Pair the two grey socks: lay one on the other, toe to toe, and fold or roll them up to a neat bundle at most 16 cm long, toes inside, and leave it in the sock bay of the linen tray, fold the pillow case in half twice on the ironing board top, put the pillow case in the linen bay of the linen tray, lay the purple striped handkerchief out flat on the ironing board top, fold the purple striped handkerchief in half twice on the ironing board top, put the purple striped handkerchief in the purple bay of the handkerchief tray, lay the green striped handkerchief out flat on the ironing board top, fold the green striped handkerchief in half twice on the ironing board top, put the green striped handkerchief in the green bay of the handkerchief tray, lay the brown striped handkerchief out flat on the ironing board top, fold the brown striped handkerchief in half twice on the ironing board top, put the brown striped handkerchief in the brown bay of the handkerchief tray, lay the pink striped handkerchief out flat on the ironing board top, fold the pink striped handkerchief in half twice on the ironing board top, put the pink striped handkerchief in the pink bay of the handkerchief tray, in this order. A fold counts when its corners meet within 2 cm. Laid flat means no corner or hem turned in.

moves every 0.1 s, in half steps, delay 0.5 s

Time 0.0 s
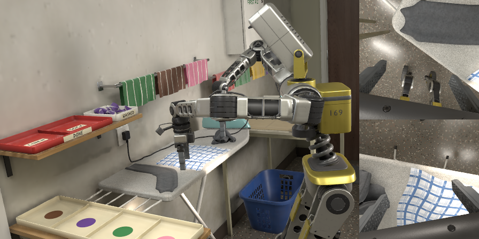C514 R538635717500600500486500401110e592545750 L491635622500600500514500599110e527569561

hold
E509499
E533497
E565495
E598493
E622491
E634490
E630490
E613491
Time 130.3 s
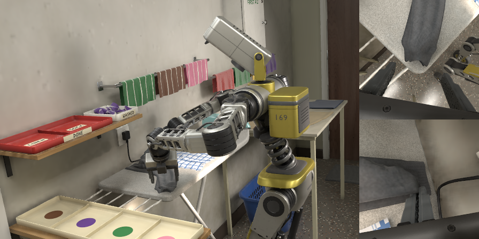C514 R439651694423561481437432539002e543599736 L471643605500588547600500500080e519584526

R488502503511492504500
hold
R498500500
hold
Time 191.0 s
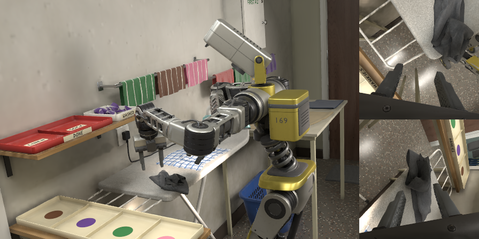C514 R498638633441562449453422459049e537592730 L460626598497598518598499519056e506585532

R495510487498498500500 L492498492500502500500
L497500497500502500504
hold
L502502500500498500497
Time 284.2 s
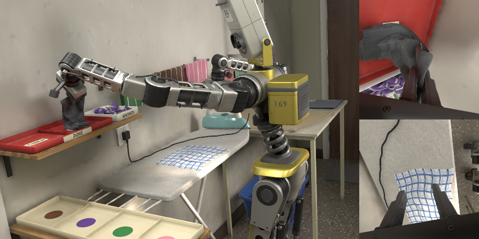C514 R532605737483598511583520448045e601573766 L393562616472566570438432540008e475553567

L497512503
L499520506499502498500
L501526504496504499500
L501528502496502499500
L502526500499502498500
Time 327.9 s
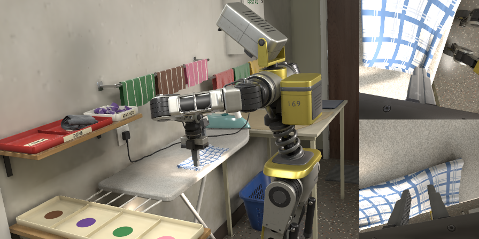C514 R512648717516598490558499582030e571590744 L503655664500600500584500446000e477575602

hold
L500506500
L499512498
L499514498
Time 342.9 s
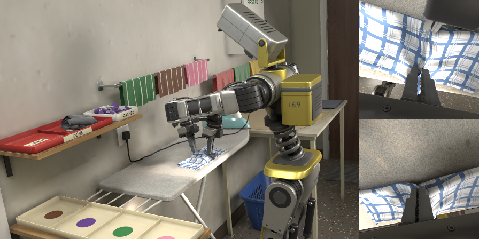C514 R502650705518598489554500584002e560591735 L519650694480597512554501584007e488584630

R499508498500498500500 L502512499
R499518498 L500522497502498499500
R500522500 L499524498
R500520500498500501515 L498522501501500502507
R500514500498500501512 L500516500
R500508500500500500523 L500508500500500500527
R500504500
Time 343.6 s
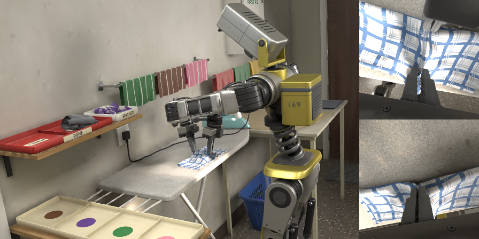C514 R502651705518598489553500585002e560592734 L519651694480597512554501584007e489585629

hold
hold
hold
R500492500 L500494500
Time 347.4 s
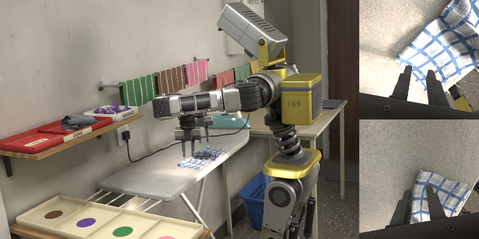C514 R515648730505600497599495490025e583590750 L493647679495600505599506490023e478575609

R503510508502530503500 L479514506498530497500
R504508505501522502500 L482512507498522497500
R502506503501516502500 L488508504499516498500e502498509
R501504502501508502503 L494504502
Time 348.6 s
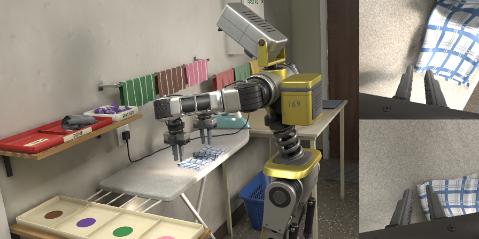C514 R518652735500600501584500446020e588593751 L484652681501600500584500446020e479577612

R499508496 L501508507
R499508496 L500508510500500500497
R499508496 L500508510
R498508497 L501510507
R499508498 L501510504
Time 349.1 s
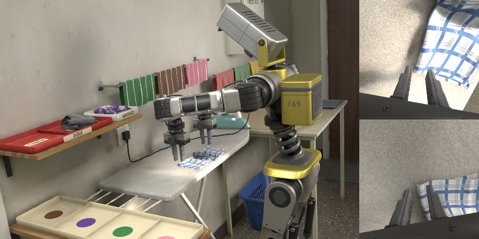C514 R518652734500600501584500446026e588593751 L484652681500600500585500447025e479577612

R500508500 L501510502
R500508500 L500512500
R500508500 L499512498
R500508500 L499510498
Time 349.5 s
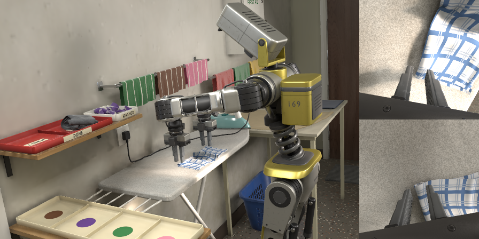C514 R517654734500600500584500446026e587594751 L484654683501600500585500447022e480578614

R500508500 L500506500
R499508498 L500506500
R499508498 L502508499
R500500500 L500500500
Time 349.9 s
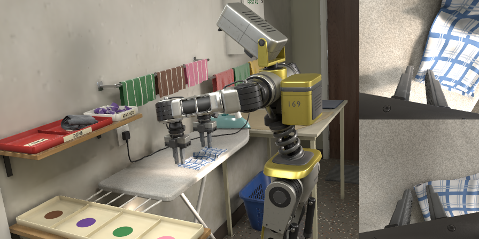C514 R517656733500600501584500446026e587595750 L484657684501600500585500447022e481580615

hold
hold
hold
hold
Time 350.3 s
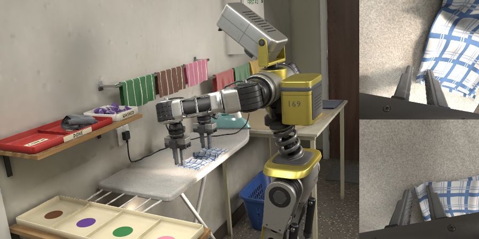C514 R517657733500600501584501446026e587596750 L484657684500600500585500447022e481580615

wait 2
R500502500 L500502500
R500504500 L500504500
R500506500
R500506500499500498495 L502506499500500500495
L503506498
R500506500500500500495 L505506496500500500496
L506506495
R500506500500500500494 L508506494500500500495
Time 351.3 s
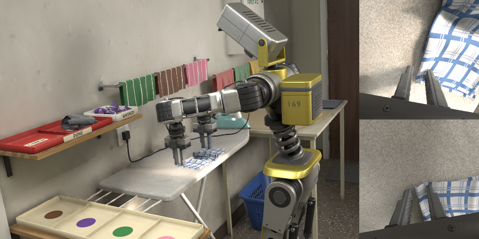C514 R517657733500600501584500446026e587596750 L484657684500600500585500447022e481580615

R502504499 L509506493
R502506499500500500496 L508506494498502501497
L508506494
R502506499500500500495 L511506494499500498500
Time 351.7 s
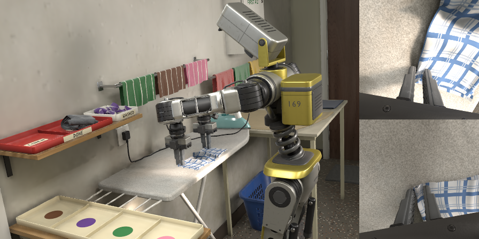C514 R517657733501600500584499446016e587596750 L485657683500600500585500447013e481580614

L509506493
R503506500 L509506493
hold
hold
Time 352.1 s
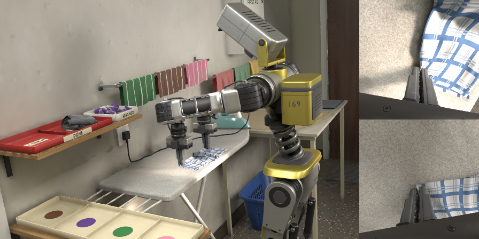C514 R518657733501600500584499446004e587596750 L486657682499600500584501446003e480580613

R502506499500500500500 L503508498
hold
hold
R506492501 L502496496
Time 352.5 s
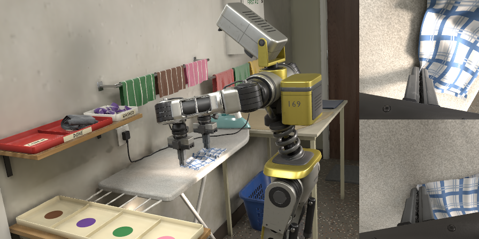C514 R518657733500600500584500446002e587596750 L488657681500600500584501446003e480580613

R510478503 L499482493
R508462507 L495462494
R507452505 L495450497
R505448506 L497448500
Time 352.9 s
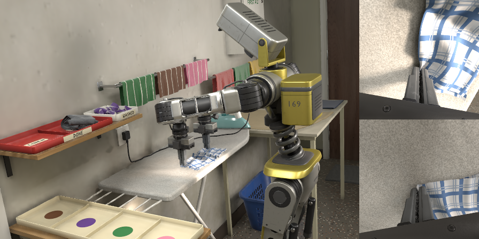C514 R518657733500600500584500446002e587596750 L488657681499600500584501446003e480580613

R502448506 L496446501
R498448504 L493446501
R494450505 L490448500
R494452505 L487452503e500470500
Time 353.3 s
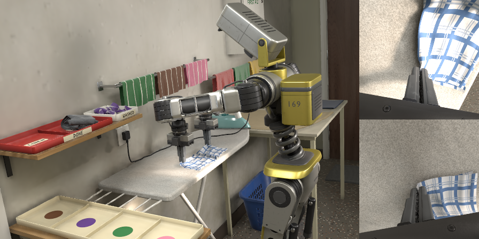C514 R520650734500600500584500446002e589593752 L487650680500600500584500446003e479577610

R494454505 L485454507
R486456508 L480456511
R482460512 L477458513
R474460518 L470460516
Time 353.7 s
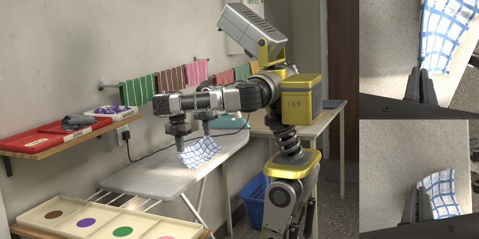C514 R519638735500600500584500446002e589588753 L486638680500600500584500446003e478571609

R473464521 L467466519
R477472519 L472476517
R481484515 L483484511
R489494509 L492492506
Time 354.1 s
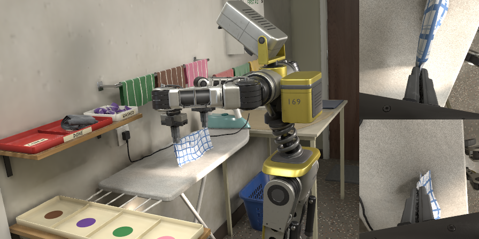C514 R516628737500600500584500446002e586583753 L481628682500600500584500446003e478566610

R497498502
L499500498
hold
hold
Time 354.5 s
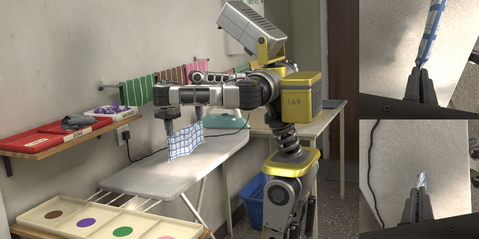C514 R511622741501600500584499446002e581580752 L476622685500600500584500446003e479564614

L500500500
hold
hold
hold
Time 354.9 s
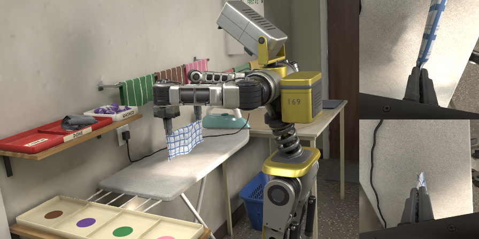C514 R511622741500600500584500446002e581580752 L475622686500600500584500446003e479564614

hold
R501494502 L500494500
hold
R500498500 L500498500
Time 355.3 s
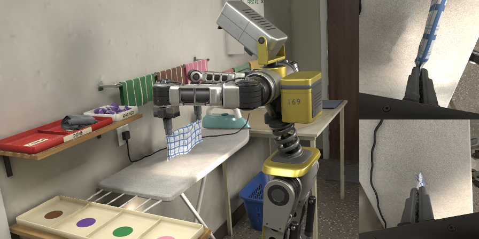C514 R511622741500600500584500446002e581580752 L475622686500600500584500446003e479564614

hold
hold
hold
hold
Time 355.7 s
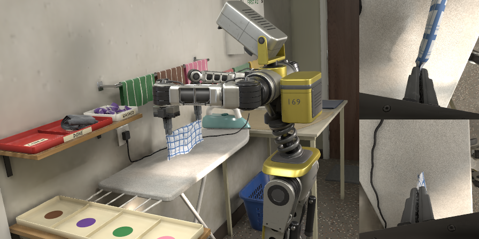C514 R511621741500600500584500446002e581579752 L475621686500600500584500446003e479563614

R505510496501500504500 L506510495501498502500
R509518493503500508500 L514518492504498505500
R516526488505500509500 L520526489506500511500
R520530484507500512500 L523530487507500512500
R523532484508500514500 L524532486508500514500
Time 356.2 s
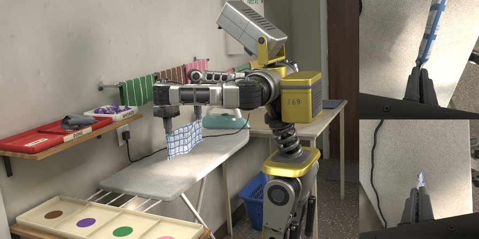C514 R511621741500600500584500446002e581579752 L475621686500600500584500446003e479563614

R525530483508500514500 L524532486510500515500
R523530484510500515500 L524532486510500515500
R522532485510500515500 L523530487510500515500
R523532484510500515500 L522530485510500515500
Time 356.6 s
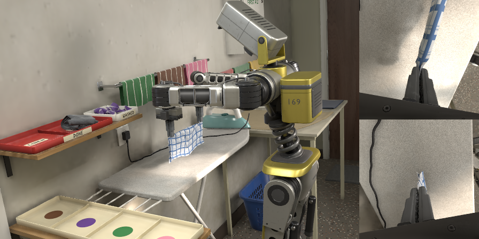C514 R514626739494600503584506446002e587583754 L478626684495600503584506447003e478565609

R524532486511500517500 L522532485511500517500
R524532486512500518500 L522532485511500517500
R526532484511500517500 L523530487511500517500e500510497
R525530483511500517500 L520530487511500517500
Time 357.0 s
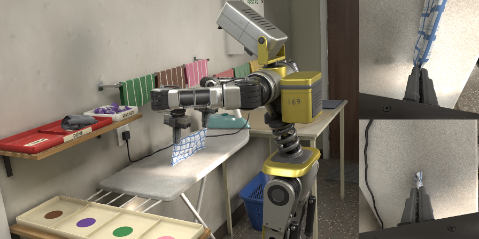C514 R519633735483598510583520447002e596586755 L484633681483598511583520448003e477568605

R523530484511500517500 L518530488511500517500
R523530487511500517500 L518532488511500517500
R524530489512500518500 L521530488511500517500
R524528486512500518500 L523528487509500518500
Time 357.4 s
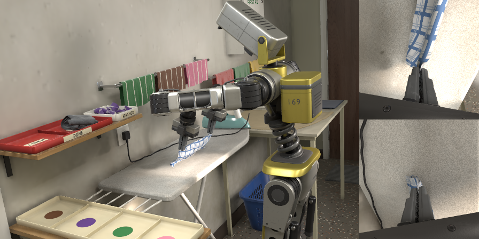C514 R524640732470594519579535450002e605590755 L489640677471594518579535450003e477571603

R526526482511500517500 L526526484509500518500
R529524482508500514500 L530524484510500515500
R531520481507500512500 L530522484509500511500
R525516483505500509500 L524516486506500508500
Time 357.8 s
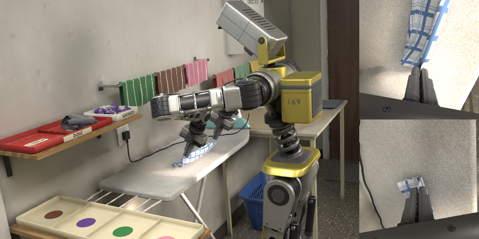C514 R529646729458587526574549453002e613593754 L493647675459587526574549454003e478576604

R517510489504500505500 L518510488502500506500
R509504495 L509504493
L503502498500500500500
hold
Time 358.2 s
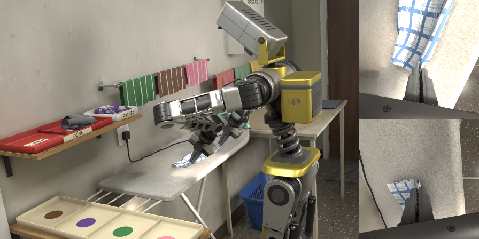C514 R536652725449579532567561457002e619597752 L499652671448579533567561458003e479584606

hold
hold
hold
R500502500 L499502498
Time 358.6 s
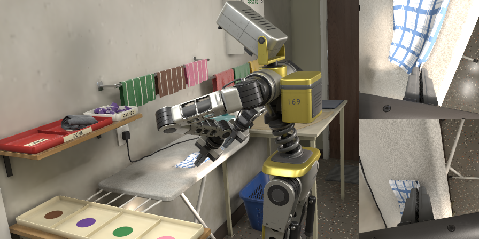C514 R539654723446577534565564459002e621598752 L502654669446577534565564459003e480586607

R500504500 L499506498
R500504500
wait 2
L500498500495500494505
L499498498490500485509e492478493
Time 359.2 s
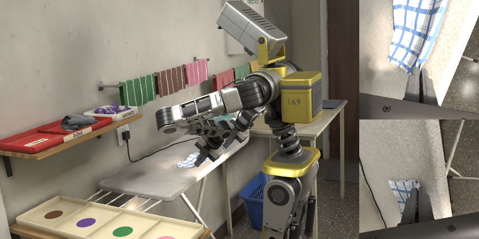C514 R539654723446577534565564459002e621598752 L502655669446577534565564459003e480586607

L499498498485500478500
L500498500482502474506
L502498499481502469500
L503500498481500469507
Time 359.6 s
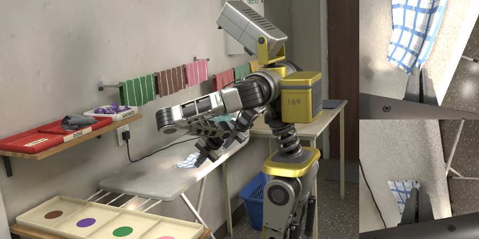C514 R539655723446577534565564459002e621598752 L502655669447578533566562458006e480586607

L505500496481500469500
L505502496481500469506
L503504498481500469500
L503506498482500471503
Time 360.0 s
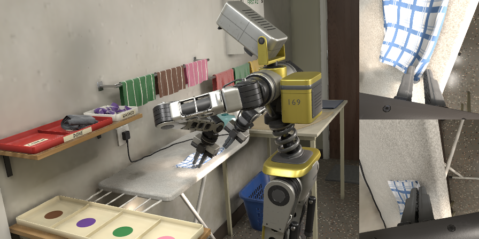C514 R539655723446577534565564459002e621598752 L502654669464591522576542451018e478580604

L504504499486500476500
L504504499490500485500e502498509
L503502500494500492500
hold
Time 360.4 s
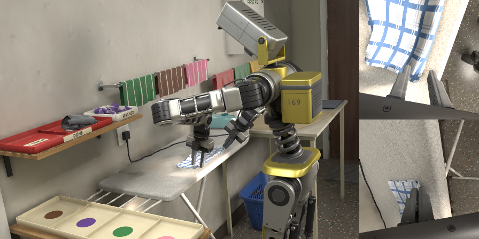C514 R539655723446577534565564459002e621598752 L503655668487599508583515447031e478578603

hold
hold
L499502498
hold
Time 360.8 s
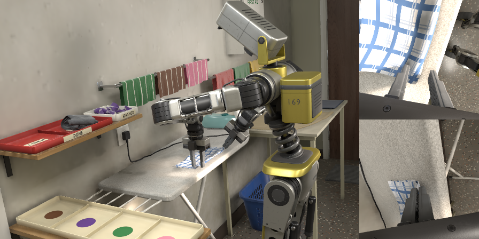C514 R539654723446577534565564459002e621598752 L504656668500600500584500446034e478578604

L500504500
L500504500
L500504500
L500504500
hold
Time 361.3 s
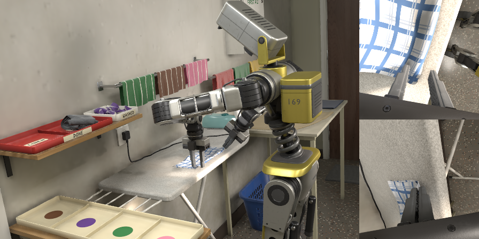C514 R539655723446577534565564459002e621598752 L504656668500600500584500446034e478578604

L500502500
L502504499
L503504498
L508504497
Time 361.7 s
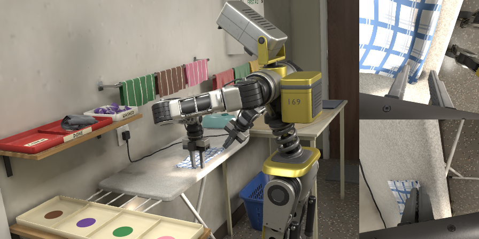C514 R539655723446577534565564459002e621598752 L504657668500600500584500446034e478579604

L509504495
L508504494
L508504494
L508504494
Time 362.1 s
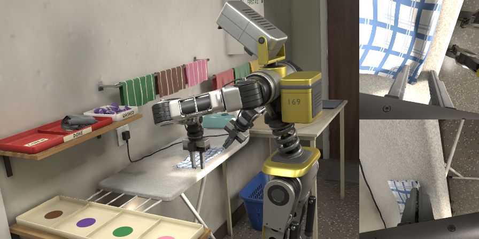C514 R539655723446577534565564459002e621598752 L504657668500600500584500446034e478579604

L509504493
L508504494
hold
hold
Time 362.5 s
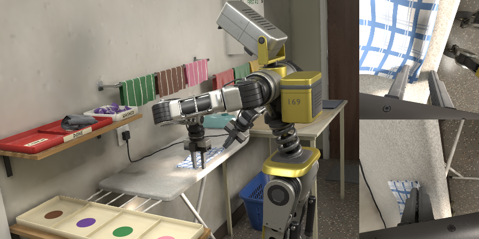C514 R539655723446577534565564459002e621598752 L505657667499600500584501446034e478579604

R500496497501500502514 L503490498500496497500
R503490495 L504474499500492497500
R516474488 L501468504502484499500
R526460484500498497500 L501472507503476500500
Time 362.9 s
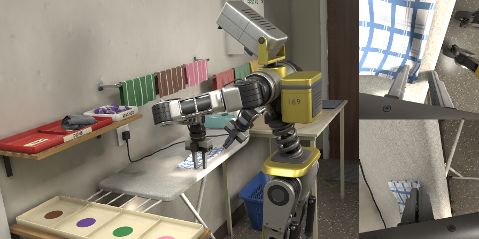C514 R539655723446577534565564459002e621598752 L506657666499600500584501446034e478579604

R517466489499486493500 L501480507506472501500
R499478498500476487503 L501486507506472501503
R488486504500472484500 L502490509504472502500
R485488507499470486500 L503490510504472502495
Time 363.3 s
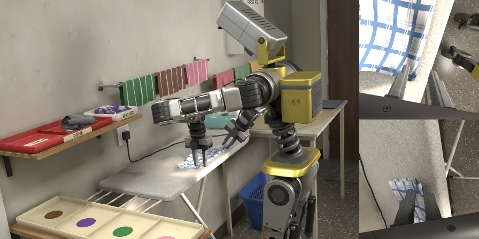C514 R540652721445576534565564459016e622598752 L507653666500600501588500452034e478578603

R482490509499468486500e494466512 L503490510506472501500
R479490512499470483503 L503492510506472501500
R476492511498470484500 L502494509504472502500e501496507
R475492510499470486500 L505496509503472500500
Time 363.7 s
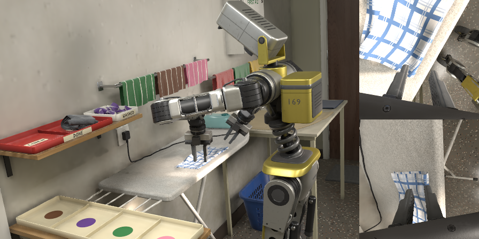C514 R541646720448581526575558470019e623592754 L507649668499600504596502472037e478577602

R476494511499470486500 L505496509506474501500
R475494510499470486503 L502496509506474501503
R476496509500470484500 L502496512504472502500
R479498509499470483500 L503498513504472502495
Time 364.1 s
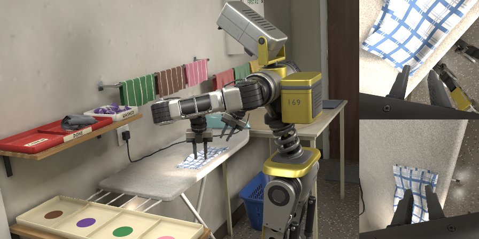C514 R537644723453587513587548489022e621586756 L508647670496600508600504494032e478577603

R477500506498470484500 L506500513504472499500
R473502504499470486500 L507502515504474499500
R469502499500470484500 L507502515504474502500
R466504496500470484503 L507502518504474502500
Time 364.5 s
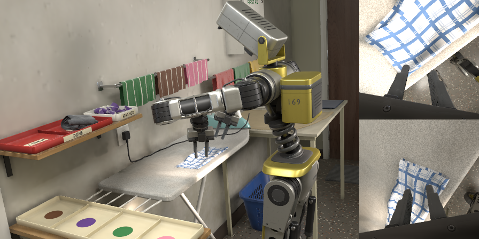C514 R531642725462592503592538509025e616583757 L508646673494599510599505515035e478578605

R461504493499470486500 L508502519504474502500
R458504490499470486500 L509502521504474502500
R458506485500470484500 L509500524506474501500e507502525
R458508482500470484500 L509500524506474501500
